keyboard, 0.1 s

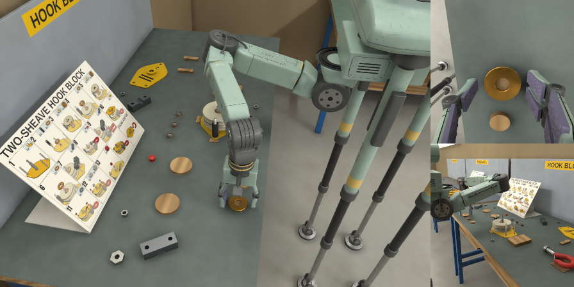R 62 735 554, 0 100 0, -98 0 17, 70. Base. Camera 1603, 0 68 73, 100 0 0

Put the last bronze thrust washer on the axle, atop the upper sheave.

> x32
